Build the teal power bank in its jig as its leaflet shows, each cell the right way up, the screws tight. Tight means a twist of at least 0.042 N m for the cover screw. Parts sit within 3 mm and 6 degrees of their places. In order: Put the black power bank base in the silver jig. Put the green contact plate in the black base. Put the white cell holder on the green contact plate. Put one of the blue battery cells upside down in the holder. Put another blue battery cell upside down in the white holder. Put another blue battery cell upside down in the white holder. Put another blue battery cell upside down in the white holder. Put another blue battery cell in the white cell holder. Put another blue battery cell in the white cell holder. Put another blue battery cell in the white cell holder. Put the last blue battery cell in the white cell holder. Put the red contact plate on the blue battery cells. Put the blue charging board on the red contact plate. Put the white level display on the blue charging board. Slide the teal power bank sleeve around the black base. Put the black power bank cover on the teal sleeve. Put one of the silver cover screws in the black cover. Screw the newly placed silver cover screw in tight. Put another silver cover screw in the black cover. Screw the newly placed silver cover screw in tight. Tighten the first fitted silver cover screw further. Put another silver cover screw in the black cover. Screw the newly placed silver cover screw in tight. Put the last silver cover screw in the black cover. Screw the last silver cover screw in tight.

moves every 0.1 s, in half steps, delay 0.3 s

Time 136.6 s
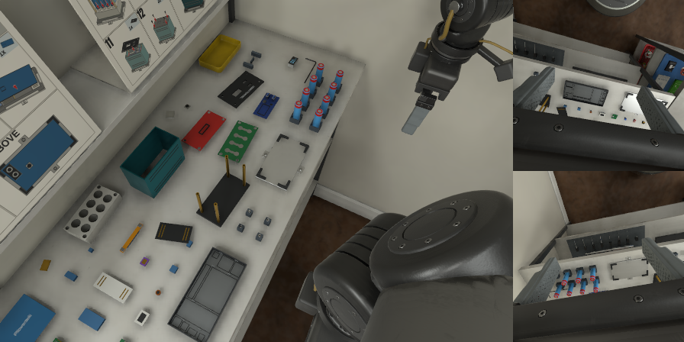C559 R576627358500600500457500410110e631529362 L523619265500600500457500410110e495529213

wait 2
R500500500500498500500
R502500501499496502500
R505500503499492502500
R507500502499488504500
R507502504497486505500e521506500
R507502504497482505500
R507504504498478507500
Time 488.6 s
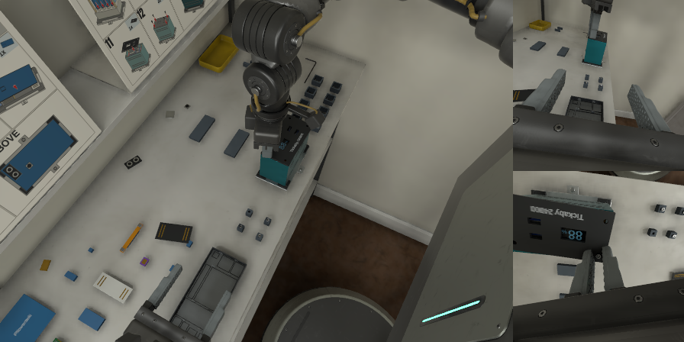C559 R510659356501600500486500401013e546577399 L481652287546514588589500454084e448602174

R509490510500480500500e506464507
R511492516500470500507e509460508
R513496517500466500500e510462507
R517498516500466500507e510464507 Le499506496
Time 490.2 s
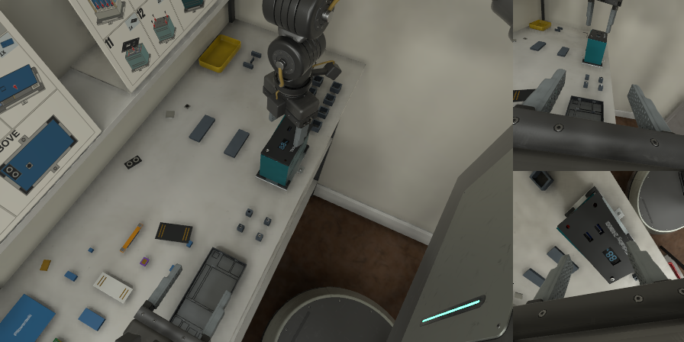C559 R520655366501600501562500422073e555559405 L481652287546514588589500454084e448602174

R515500516500466500500
R515502515500466500500
R513510515500474500500
R510518514500482500500
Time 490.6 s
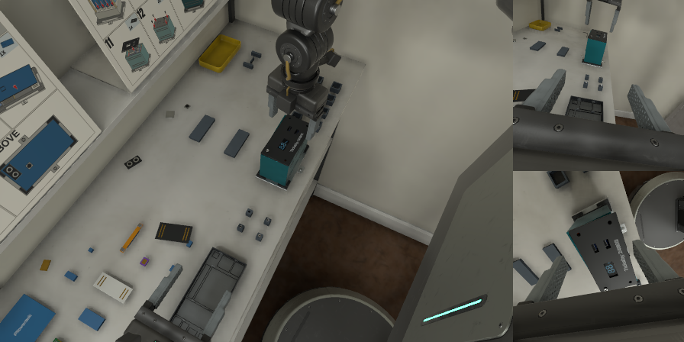C559 R523655370501600501580500439088e560558408 L481652287546514588589500454084e448601174

R507526510
R504530507500498500506
R501524504
R498514501
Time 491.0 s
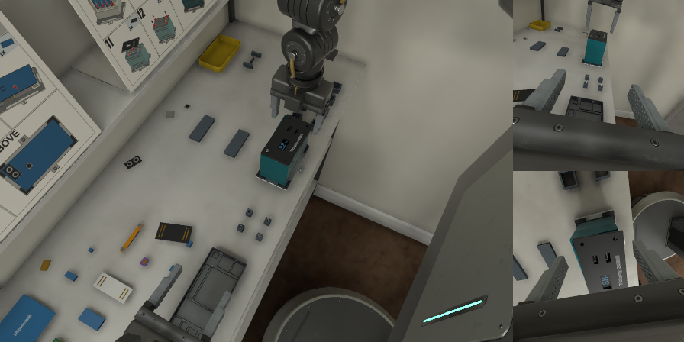C559 R525657373501600501589500454088e564559409 L481652287546514588589500454084e448601174

R498506499
R500502500500500500497
hold
hold
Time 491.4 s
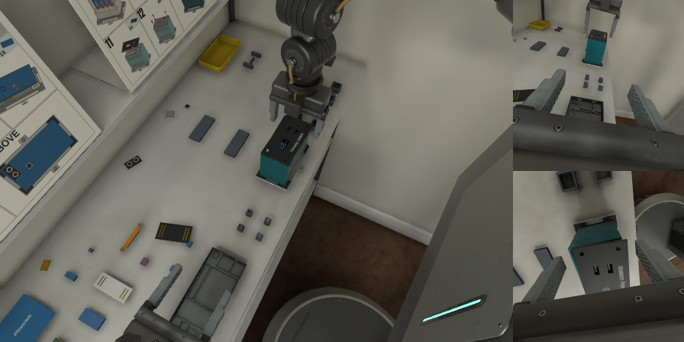C559 R525662374501600501589500454094e564563410 L481652287546514588589500454084e448601174

hold
hold
R499500498500500500497
R499500498499500502496
R500500500499500502497
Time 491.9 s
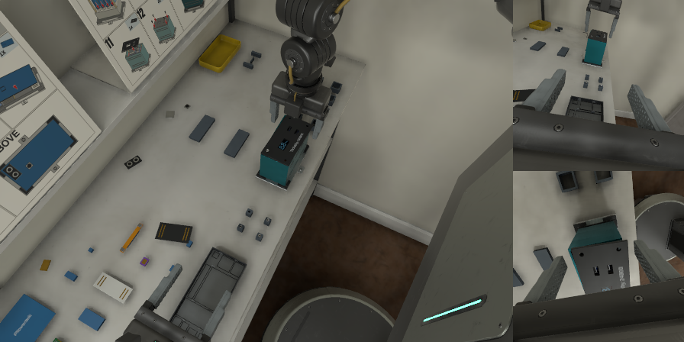C559 R526662374501600501589500454091e564563409 L481652287546514588589500454084e448601174

hold
R500500500500500500497
hold
R499500498499500498497
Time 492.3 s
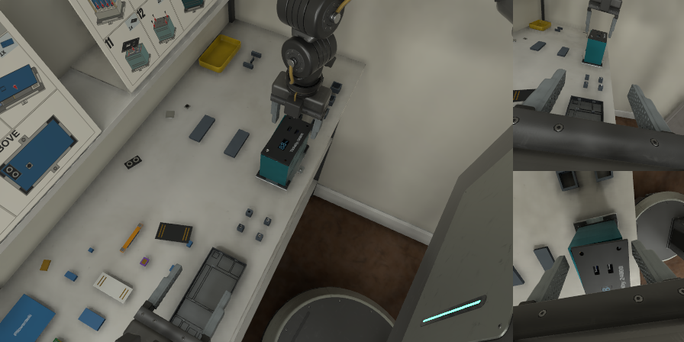C559 R525662374500600500589500454085e564563410 L481652287546514588589500454084e448601174

hold
R500500500500500500497
hold
R502500499500500500497
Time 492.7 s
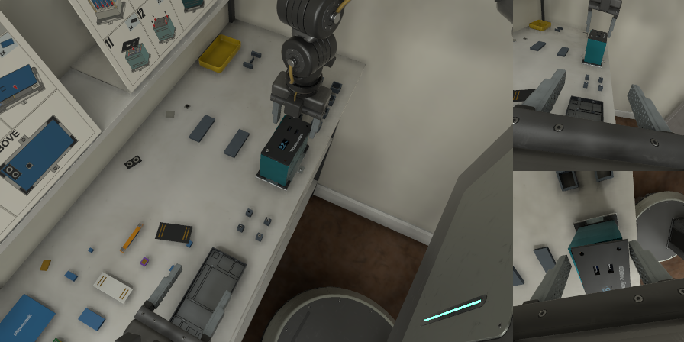C559 R525662374500600500589500454079e564563410 L481652287546514588589500454084e448601174

R502500499
R500500500500500500497
hold
R500500500500500500497
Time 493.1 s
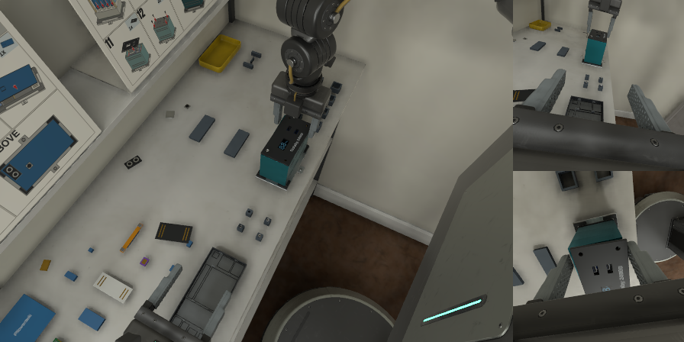C559 R525662374500600500589500454073e564564410 L481652287546514588589500454084e448601174

hold
R500500500500500500497
hold
hold
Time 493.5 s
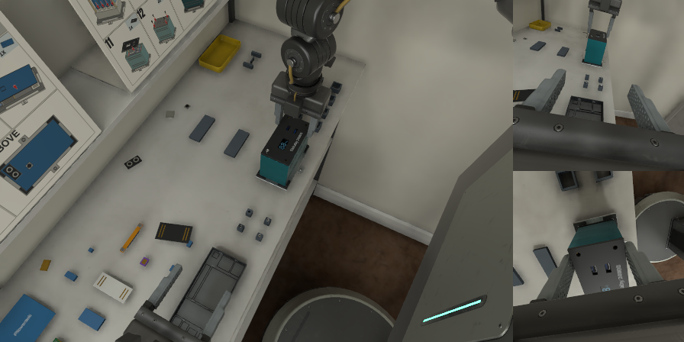C559 R525662374500600500589500454067e564564410 L481652287546514588589500454084e448601174

hold
hold
hold
hold
R501500502
hold
hold
hold
hold
R499500502
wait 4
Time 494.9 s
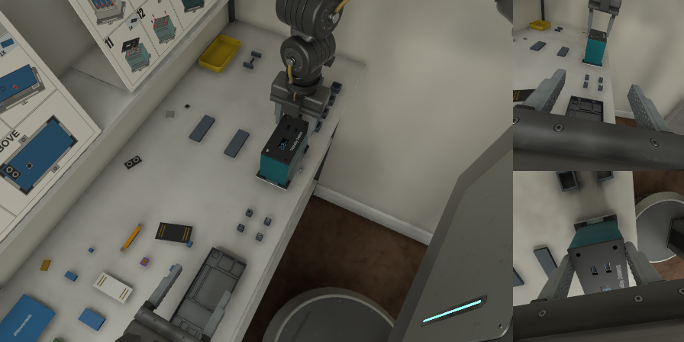C559 R525662374501600500589500454066e564564410 L481652287546514588589500454084e448601174

R500500500501500502512
hold
R500500500500500500500
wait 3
R499492496
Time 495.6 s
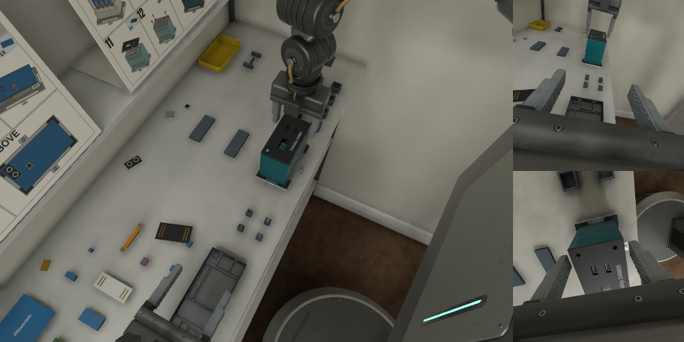C559 R525662374500600500589500454078e564564410 L481652287546514588589500454084e448601174

R497482490502500499503
R489470476
R482464459502500499492e461470480
R475468441
R470476425499500498473
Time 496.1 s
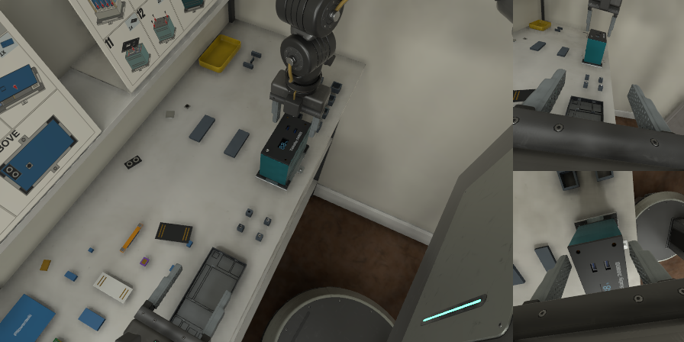C559 R525660373500600500589500454078e564562409 L481652287546514588589500454084e448601174

R468490418
R469504415500500500471
R471514415
R475518412500500500480e422516437
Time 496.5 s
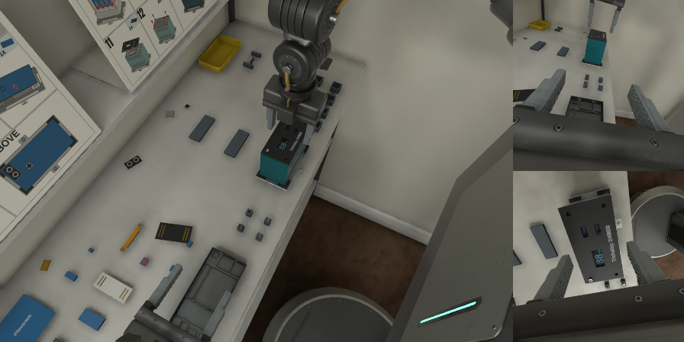C559 R520654362501600501589500454066e553558404 L481652287546514588589500454084e448602174

R475520412
R473522412500500500496
R474532418
R476542426
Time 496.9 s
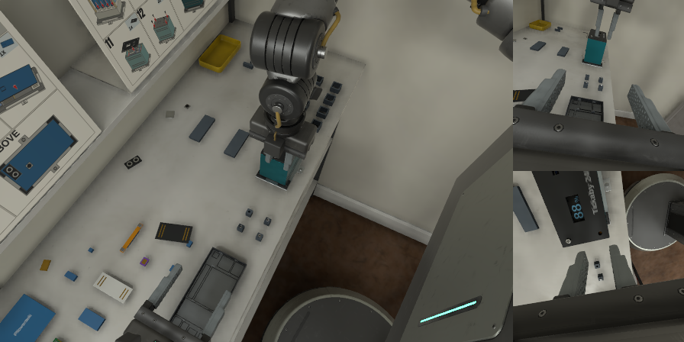C559 R514656344501600502589500454023e536560392 L481652287546514588589500454084e448602174

R481552433
R483560440
R487562456e477548457
R492556473
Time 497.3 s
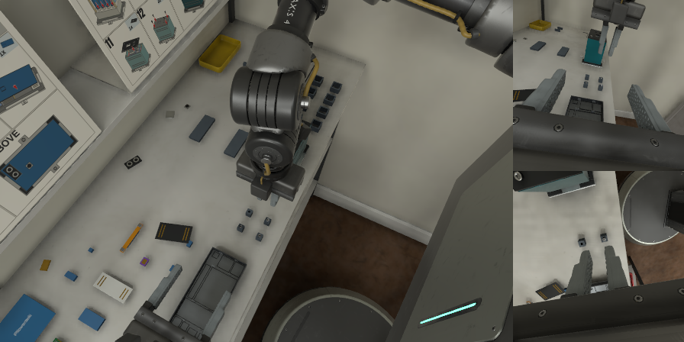C559 R509663327501600502589500454019e523567378 L481652287546514588589500454084e448602174

R497542488
R499528498
R501512502
hold
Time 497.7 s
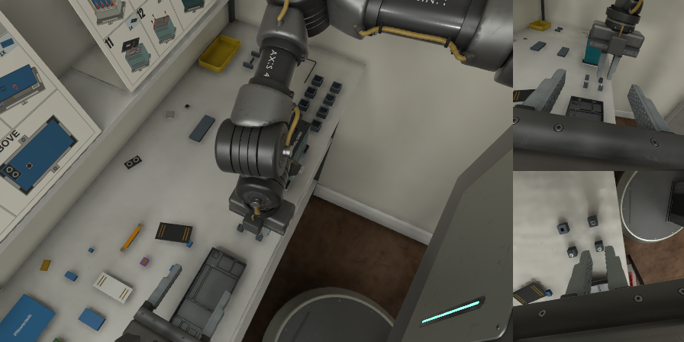C559 R506675317501600502589500454019e518577368 L481652287546513588589500454084e448601174

R500500500
hold
R500500500498500501497
R500504500
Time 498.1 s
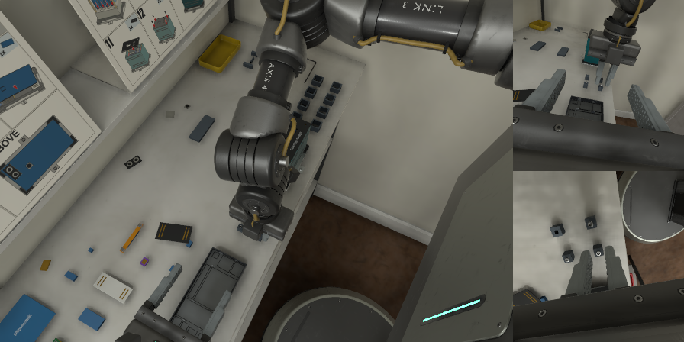C559 R506679317501600502589500454019e518581367 L481652287546514588589500454084e448602174

R500508500498500501504
R500508500
R500508500
hold
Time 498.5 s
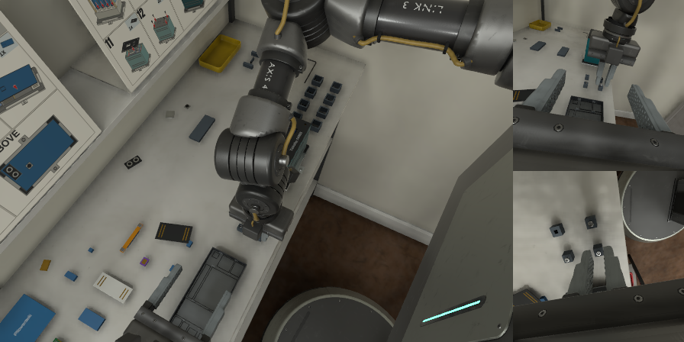C559 R505679317501600501589500454013e518581368 L481652287546514588589500454084e448602174

hold
hold
R499502498
R499504498498500501488
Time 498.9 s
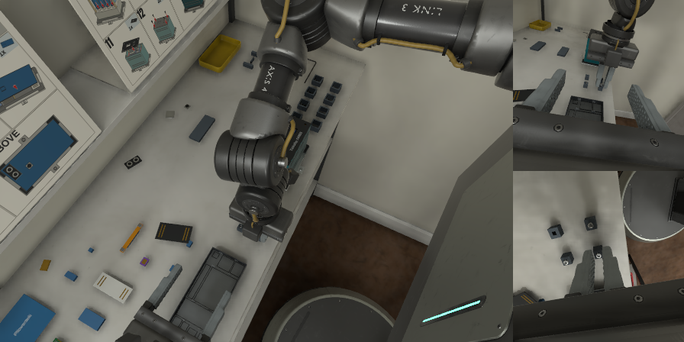C559 R505681317501600500589500454013e518582368 L481652287546514588589500454084e448602174

hold
hold
hold
hold
hold
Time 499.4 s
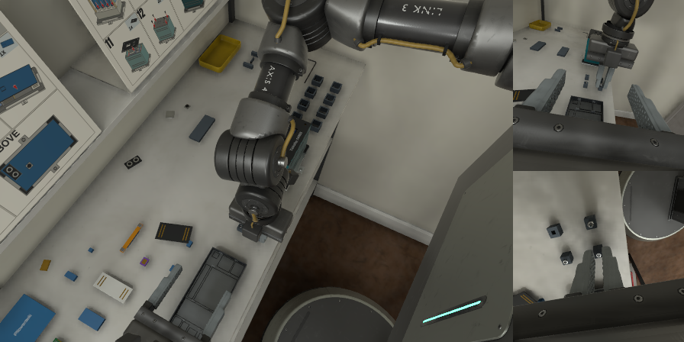C559 R505681316500600499589499454006e519583368 L481652287546514588589500454084e448602174

hold
hold
R502502499500500500514
R502502499500500500505
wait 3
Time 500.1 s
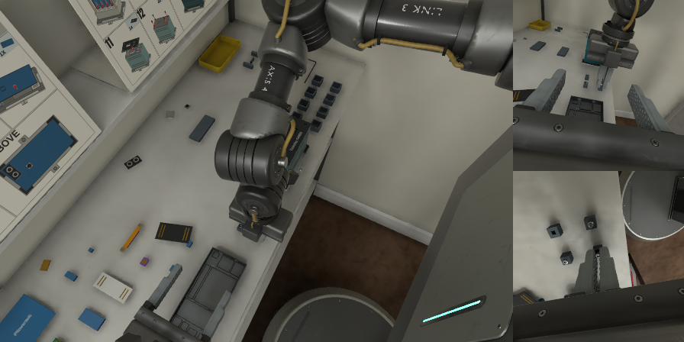C559 R505681316500600500589500454006e519583368 L481652287546514588589500454084e448602174

R502500501
hold
hold
R502498501500500500504
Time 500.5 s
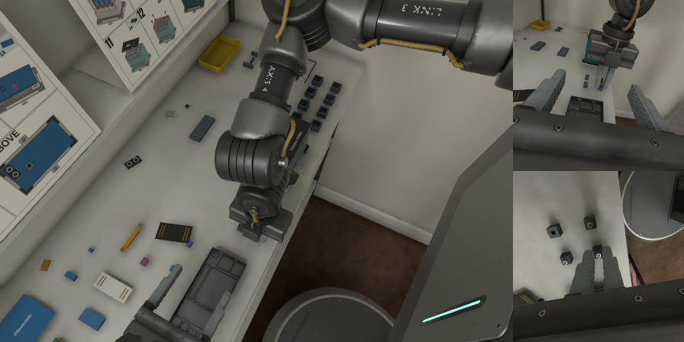C559 R505681316500600500589500454013e519583368 L481652287546514588589500454084e448602174

R502496501
hold
hold
hold
hold
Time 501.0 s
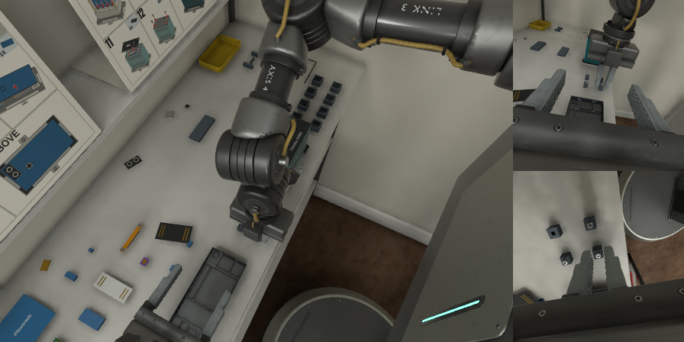C559 R506681317500600500589500454017e519583368 L481652287546514588589500454084e448602174

hold
hold
R500500500500500500483
hold
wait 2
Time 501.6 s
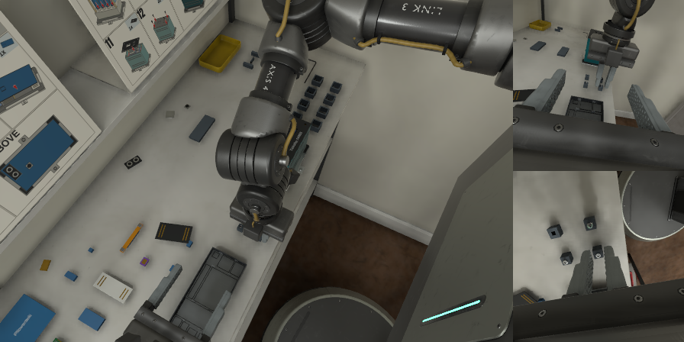C559 R506681317500600500589500454017e519583368 L481652287546514588589500454084e448602174

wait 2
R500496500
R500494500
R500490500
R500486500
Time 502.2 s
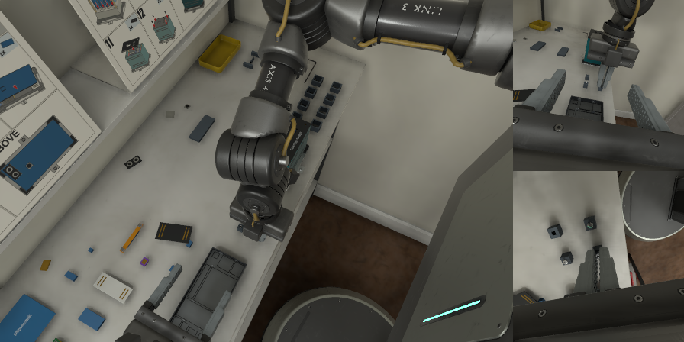C559 R505681317500600500589500454006e519583368 L481652287546514588589500454084e448602174

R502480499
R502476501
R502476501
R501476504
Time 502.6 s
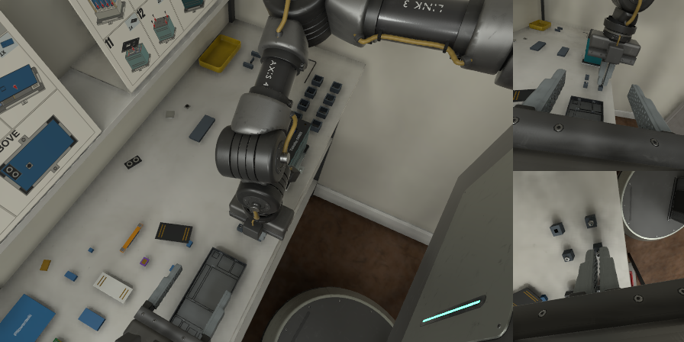C559 R505678317500600500589500454006e519581369 L481652287546514588589500454084e448602174

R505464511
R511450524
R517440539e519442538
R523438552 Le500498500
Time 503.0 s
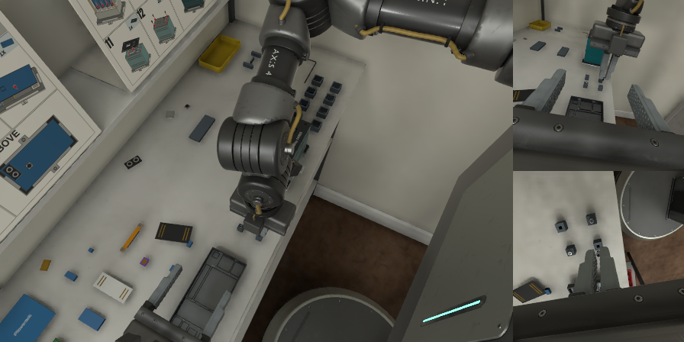C559 R506673317500600500589500454007e519577370 L481652287546514588589500454084e448602174

R526442561502500499500
R528448567
R531466572
R532476576
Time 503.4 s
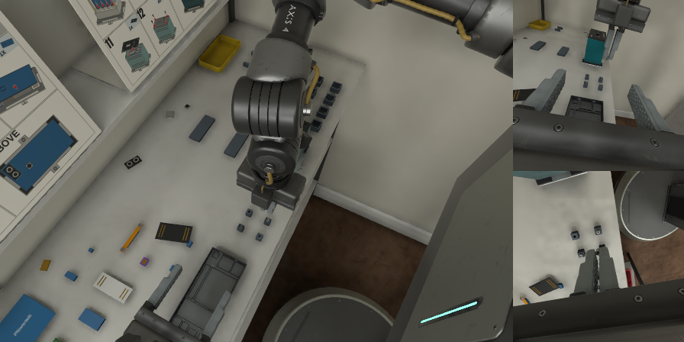C559 R509660326500600500589500454005e523567377 L481651287546514588589500454084e448602174

R536486581
R537490585
R539494585
R539494585
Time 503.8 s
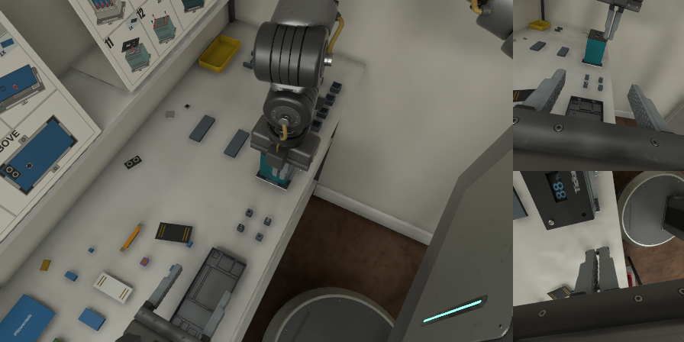C559 R516654341500600500589500454005e534559390 L481652287546514588589500454084e448601174

R539496585
R539498585e590492545
R536506575
R527514559
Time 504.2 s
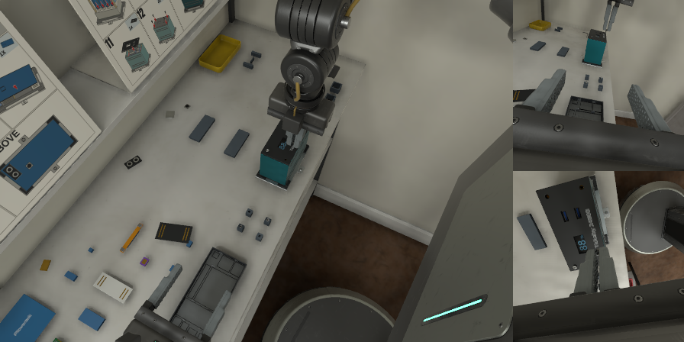C559 R524652359500600500589500454005e551558403 L481652287546514588589500454084e448601174

R519518536
R509516516
R502510506
hold
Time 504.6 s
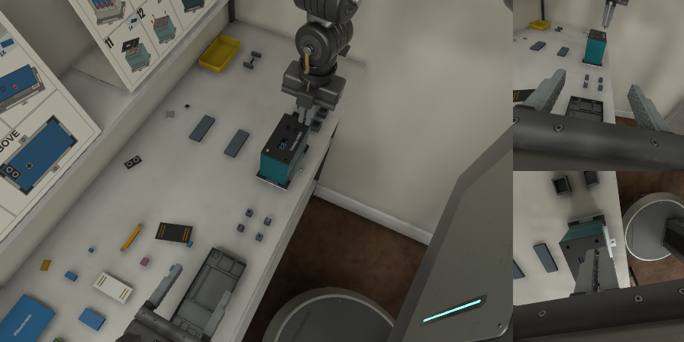C559 R531654373500600500589500454005e568558411 L481652287546514588589500454084e448602174

hold
hold
R501502496
R498504494
R498504494
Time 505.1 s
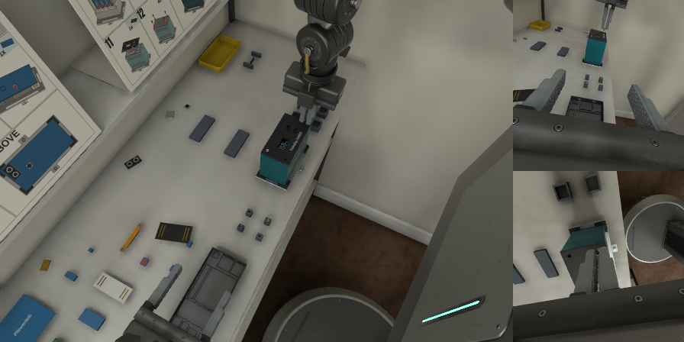C559 R531656374500600500589500454005e570560412 L481652287546514588589500454084e448602174

hold
hold
hold
hold
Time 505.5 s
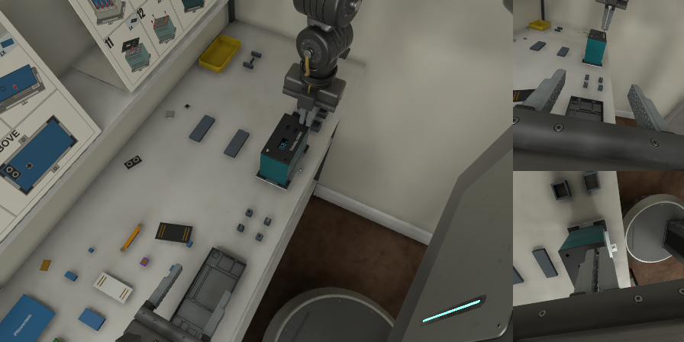C559 R531656373500600500589500454005e569560411 L481652287546514588589500454084e448602174

R500500500
R500502500
hold
R500504500
hold
R500502500
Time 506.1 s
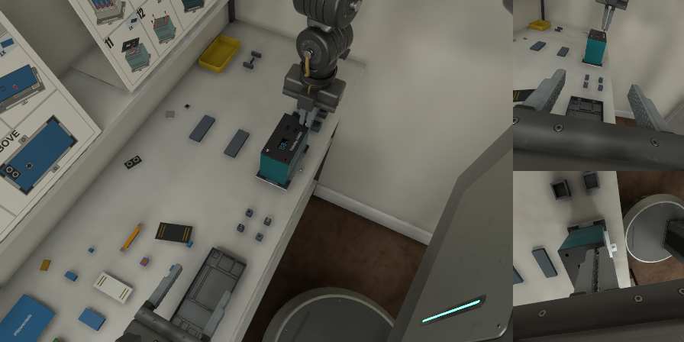C559 R531657373500600500589500454005e569560411 L481652287546514588589500454084e448602174

hold
R500502500
hold
R500502500
R500502500
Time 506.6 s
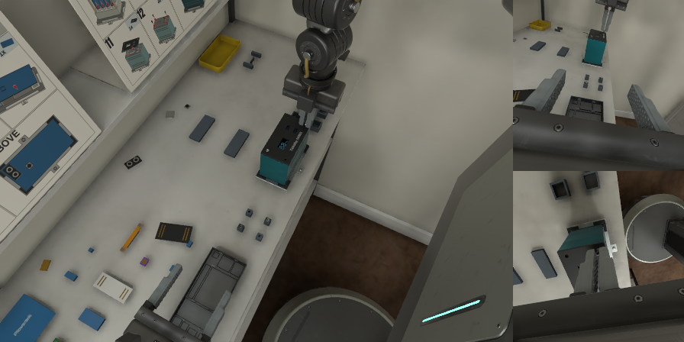C559 R531657373500600500589500454005e569561411 L481652287546514588589500454084e448602174

R500502500
R500502500
R500498500
hold
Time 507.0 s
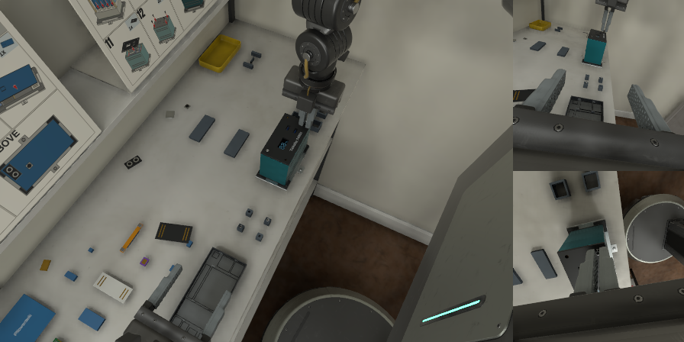C559 R531658373500600500589500454005e569561411 L481652287546514588589500454084e448602174

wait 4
R500498500500500500514
R500498500500500500509
hold
hold
hold
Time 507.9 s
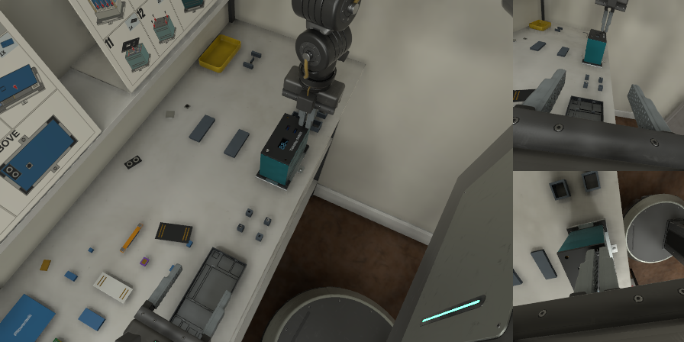C559 R531658374500600500589500454005e569561411 L481652287546514588589500454084e448602174

R503502503
R504502505
hold
hold
hold
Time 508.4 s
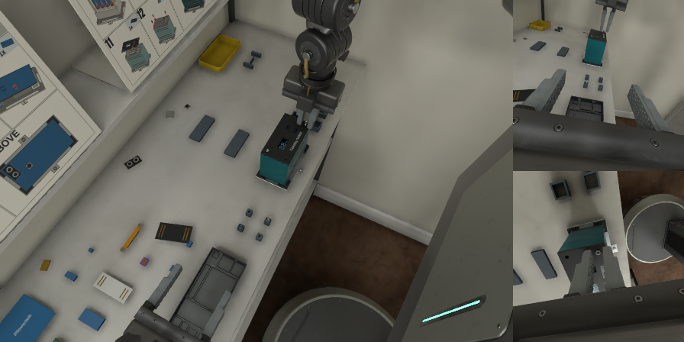C559 R531658374500600500589500454014e569561412 L481652287546514588589500454084e448602174

R500502500
hold
hold
hold
R502500499500500500496
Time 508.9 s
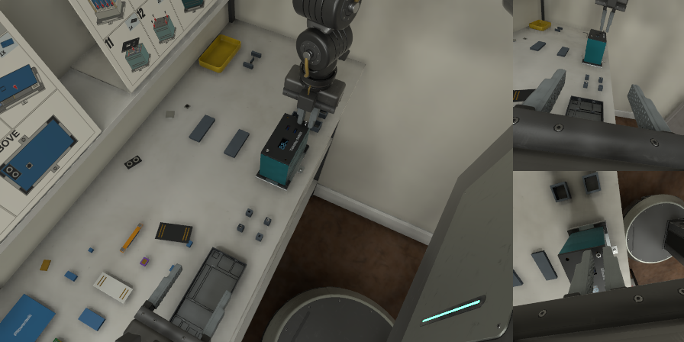C559 R531658374500600500589500454014e570561412 L481652287546514588589500454084e448602174

hold
R500500500500500500496
R500500500500500500497
hold
hold
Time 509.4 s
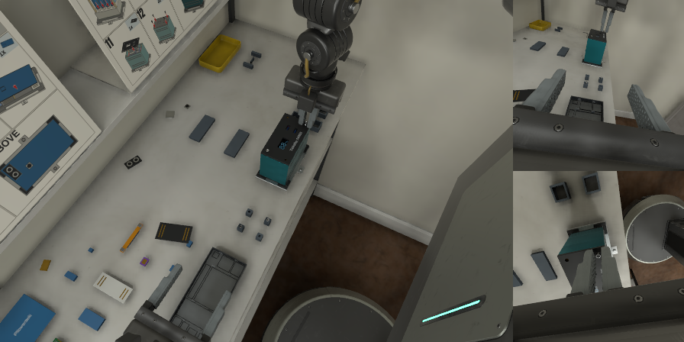C559 R532658374500600500589500454010e570562412 L481652287546514588589500454084e448602174

hold
R500500500500500500497
hold
hold
R500500500500500500505
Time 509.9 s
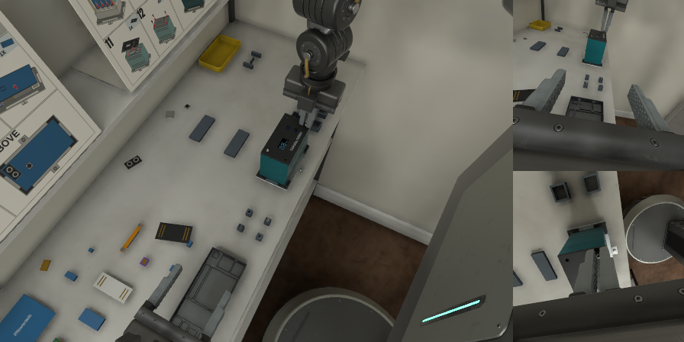C559 R532658374500600500589500454006e570562412 L481652287546514588589500454084e448602174

hold
hold
hold
hold
hold
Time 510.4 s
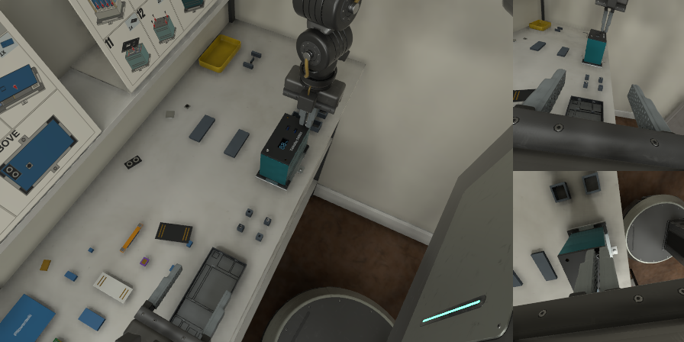C559 R532658374500600500589500454006e570562412 L481652287546514588589500454084e448602174

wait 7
R500500500500506500500
R500500500500520500500
R500500500500528500500
R500500500500532500500
R500500500500532500500
R500500500500532500500
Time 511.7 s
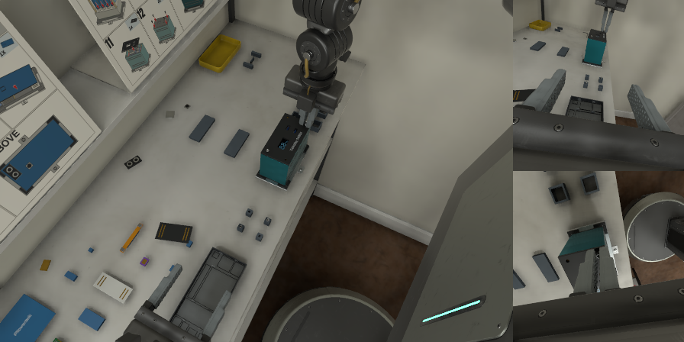C559 R532658374500600500586500449006e570562412 L481652287546514588589500454084e448602174

R500500500501532502500
R500500500501532502500
R500500500500530500500
R500500500500530500500
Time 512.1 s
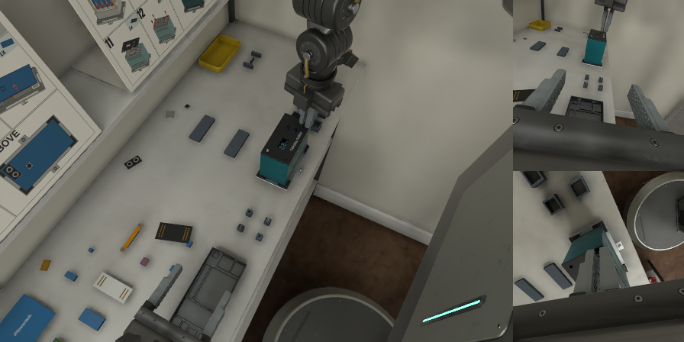C559 R532658374500600500572500430006e570562412 L481652287546514588589500454084e448602174

R500500500500532500500
R500500500500532500500
R500500500500532500500
R500500500498532501500
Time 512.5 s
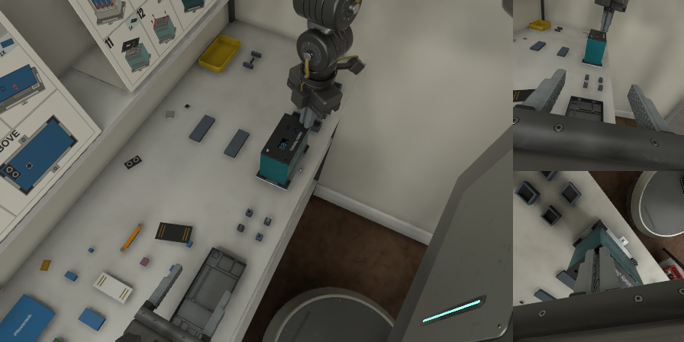C559 R532658374500600501554501416006e571563412 L481652287546514588589500454084e448602174

R500500500498532501500
R500500500500532500500
R500500500500530500500
R500500500500530500500
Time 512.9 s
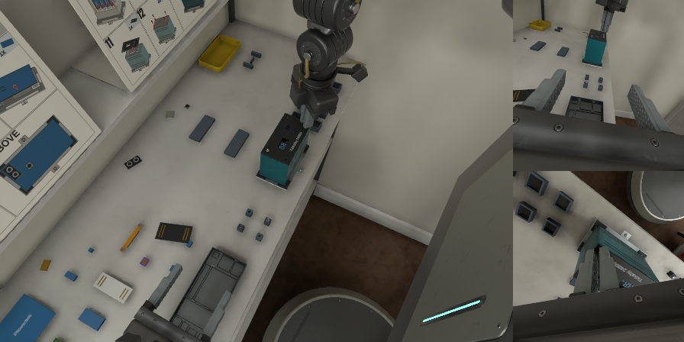C559 R532658374500600500533500406006e571564412 L481652287546514588589500454084e448602174

R500500500500526500500
hold
hold
hold
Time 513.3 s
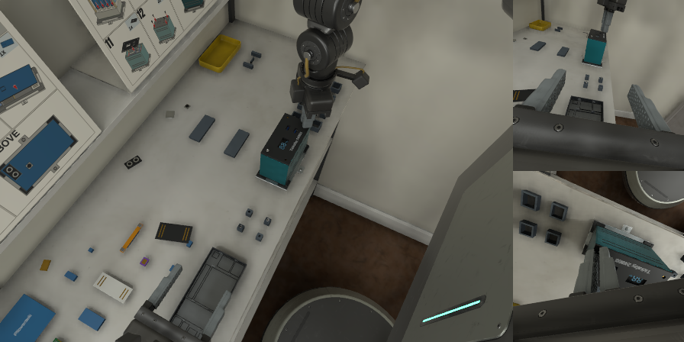C559 R532658374500600500510500401006e571564412 L481652287546514588589500454084e448602174

R500500500500500500514
R500500500500500500507
hold
hold
hold
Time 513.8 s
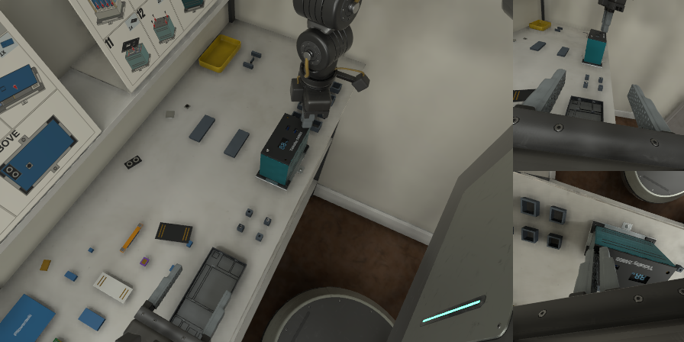C559 R532658374500600500505500400006e571565412 L481652287546514588589500454084e448602174

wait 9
R500500500500486500500
R500500500500462500500
R500500500500444500500
R500500500500436500500
R502500499500434500500
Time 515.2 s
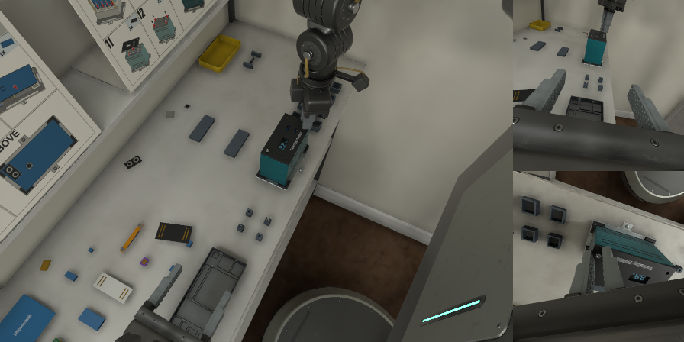C559 R531658374500600500508500400013e571565412 L481652287546514588589500454084e448602174

R502500499500436500500
R500498500500436500500
R500498500500436500500
R500500500500436500500
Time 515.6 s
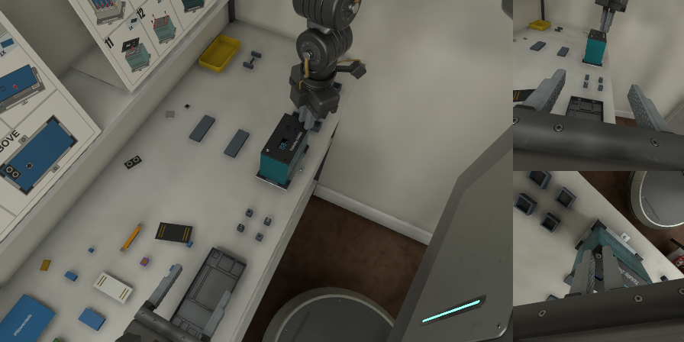C559 R532658374500600500549500413013e571565412 L481652287546514588589500454084e448602174

R500500500500436500500
R498500501500436500500
R498500501500436500500
R500500500500436500500
